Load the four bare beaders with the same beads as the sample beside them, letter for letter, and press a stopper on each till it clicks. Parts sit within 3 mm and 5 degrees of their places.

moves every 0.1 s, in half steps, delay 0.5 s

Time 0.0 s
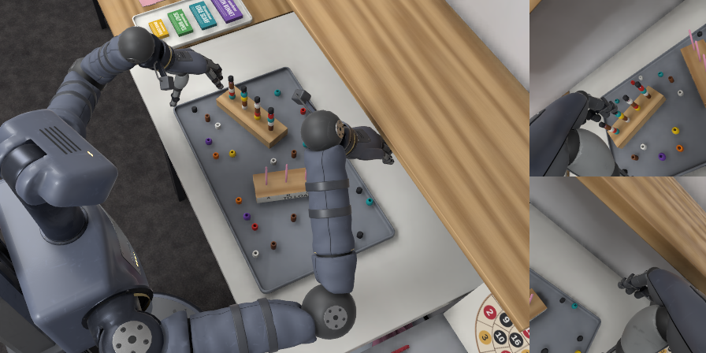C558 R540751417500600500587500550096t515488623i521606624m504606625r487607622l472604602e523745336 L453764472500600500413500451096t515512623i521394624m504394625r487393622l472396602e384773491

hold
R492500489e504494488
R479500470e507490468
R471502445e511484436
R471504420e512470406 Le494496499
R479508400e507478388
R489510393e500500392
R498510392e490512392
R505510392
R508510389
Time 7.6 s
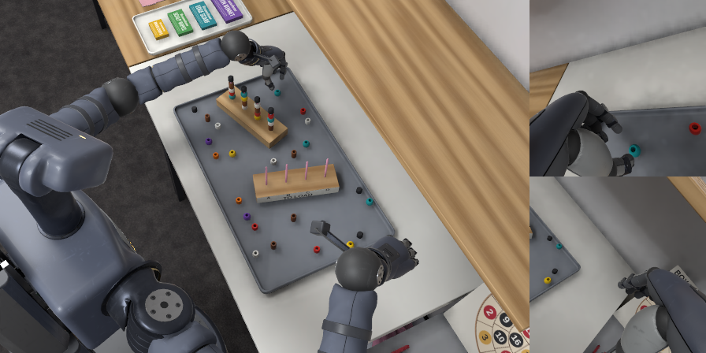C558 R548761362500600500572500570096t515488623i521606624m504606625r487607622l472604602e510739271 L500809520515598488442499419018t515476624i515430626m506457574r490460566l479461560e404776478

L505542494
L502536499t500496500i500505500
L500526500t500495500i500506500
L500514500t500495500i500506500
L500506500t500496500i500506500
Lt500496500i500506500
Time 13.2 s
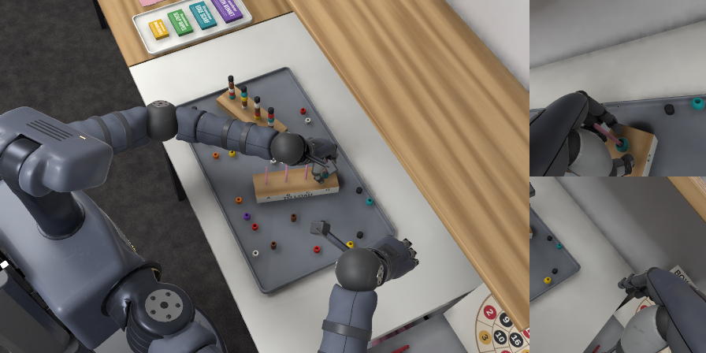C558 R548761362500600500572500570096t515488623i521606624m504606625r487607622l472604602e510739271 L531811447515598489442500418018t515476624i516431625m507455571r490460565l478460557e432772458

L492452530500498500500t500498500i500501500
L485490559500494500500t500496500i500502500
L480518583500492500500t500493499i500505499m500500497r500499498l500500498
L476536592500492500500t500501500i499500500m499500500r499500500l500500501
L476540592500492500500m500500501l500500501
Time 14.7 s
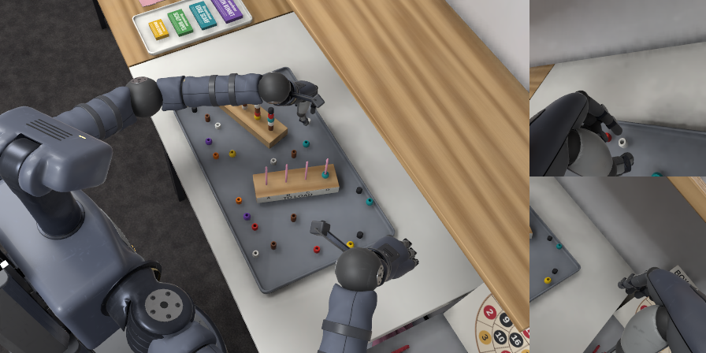C558 R548761362500600500572500570096t515488623i521606624m504606625r487607622l472604602e510739271 L521806490517598491455500411015t515474624i515433625m506457574r490460566l479461560e421768471

L500498500
hold
L500502500
L502518499
L505532497
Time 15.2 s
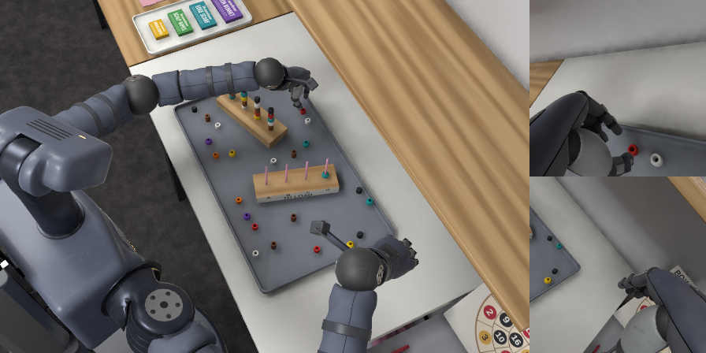C558 R548761362500600500572500570096t515488623i521606624m504606625r487607622l472604602e510739271 L518809504517598492458500409015t515474624i515433625m506457574r490460566l479461560e419768473

L505538497
L502536499t500496500i500503500e499508496
L500526500t500495500i500504500
L501514502
L500506500t500496500i501504500
Lt500497500i501504500
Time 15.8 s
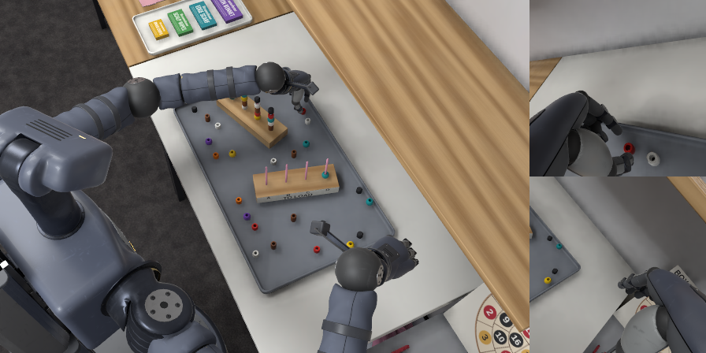C558 R548761362500600500572500570096t515488623i521606624m504606625r487607622l472604602e510739271 L518814503517598492458500409015t515474624i515433625m506457574r490460566l479461560e419770471

Lt500496500i501504500
Lt500496500i500504500
Lt499500500i499500500
Lt500496499i500504499m500500499r500500498l500500499
L500496500i501505498m500500497r500500497l500500497
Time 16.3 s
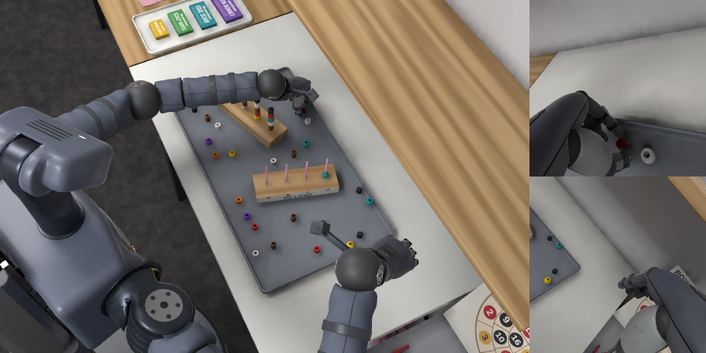C558 R548761362500600500572500570096t515488623i521606624m504606625r487607622l472604602e510739271 L519818503517598492458500409006t515468624i516438625m506457574r490460566l479461560e419771471

L500484500t501494498i501507498
L501468494m500500497r500500497l501500497
L505454469500504500500t501494498i501505499m500500497r500500497l501499498
L512442443502506499500m500500497l501499498
L515438424502508499500m500500497r500499498l500499498
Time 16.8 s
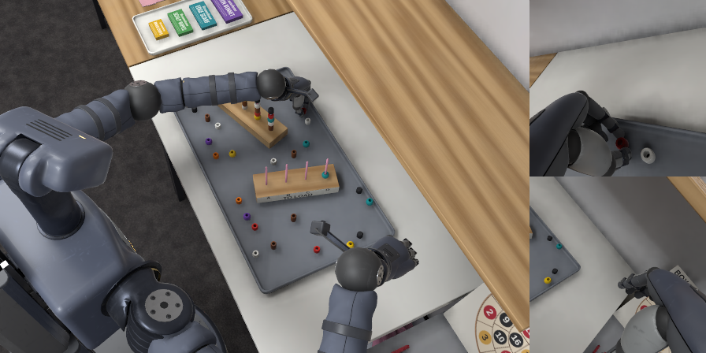C558 R548761362500600500572500570096t515488623i521606624m504606625r487607622l472604602e510739271 L519818503517598492458500409004t515467624i516440625m507456573r490460565l478461559e419771471

L517438413502508499500
L518442404500510500500e521480492
L520444403500510500500m500500498r500499499l500500499
L519448401502510499500
L521450400502510499500
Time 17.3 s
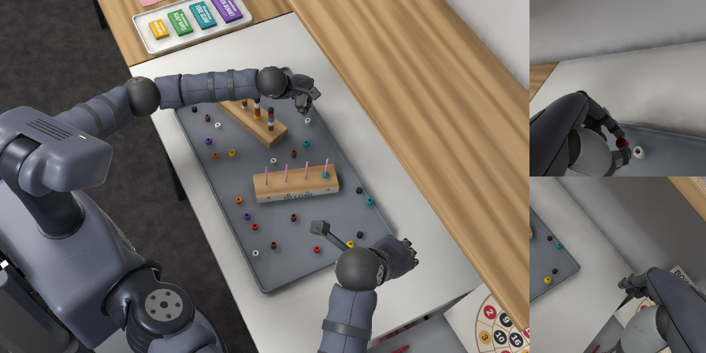C558 R548761362500600500572500570096t515488623i521606624m504606625r487607622l472604602e510739271 L520807495518598492455501410003t515466624i516440625m507456569r490460561l479460555e419768472

L521458400500510500500
L520464403500510500500
L516476421e531484474
L510488444500504500500
L504498471
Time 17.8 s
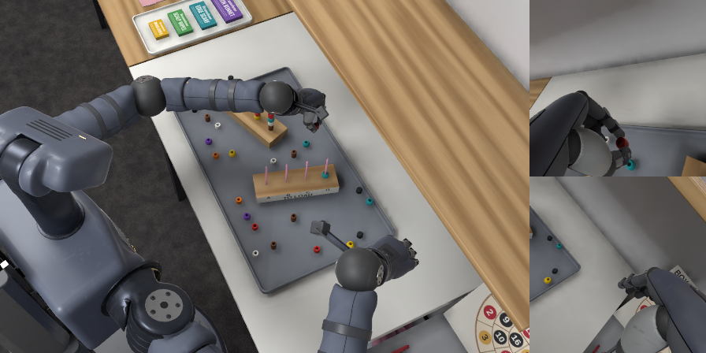C558 R548761362500600500572500570096t515488623i521606624m504606625r487607622l472604602e510739271 L525792469518598492448503415003t515466624i516440626m507456566r490459560l478460554e425764469

hold
L500500500
hold
L502500499
L505508494
